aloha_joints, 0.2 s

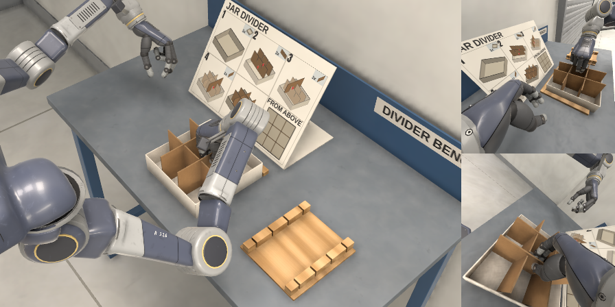R joints 21 55 -49 68 73 -87 -58, 540 -59 87, -1 2 -100, 5 100 2, 0, tips 15 39 123, 23 54 125, 6 54 124, -10 43 56, -22 42 51. L joints 29 69 -33 37 78 -96 -35, 605 230 156, -37 -38 -85, -73 69 1, 21, tips 15 -29 125, 24 -65 126, 7 -65 125, -10 -41 66, -21 -39 60. Torso joints 606. Base. Camera -67 -786 1074, 47 51 -72, 74 -68 0
[0.512, 1.211, -0.575, 0.640, 1.366, -1.680, -0.611, 0.22, 0.015, -0.029, 0.125, 0.024, -0.065, 0.126, 0.007, -0.065, 0.125, -0.010, -0.041, 0.066, -0.021, -0.039, 0.060, 0.370, 0.961, -0.849, 1.182, 1.276, -1.522, -1.004, 0.00, 0.015, 0.039, 0.123, 0.023, 0.054, 0.125, 0.006, 0.054, 0.124, -0.010, 0.043, 0.056, -0.022, 0.042, 0.051, 0.606, 0.000, 0.000, 0.000]

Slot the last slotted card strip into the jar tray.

[0.512, 1.211, -0.575, 0.640, 1.367, -1.680, -0.611, 0.22, 0.015, -0.029, 0.125, 0.024, -0.065, 0.126, 0.007, -0.065, 0.125, -0.010, -0.041, 0.065, -0.021, -0.039, 0.059, 0.372, 0.956, -0.851, 1.183, 1.273, -1.520, -1.007, 0.00, 0.015, 0.044, 0.122, 0.023, 0.052, 0.124, 0.006, 0.051, 0.123, -0.011, 0.042, 0.056, -0.021, 0.042, 0.051, 0.606, 0.000, 0.000, 0.000]
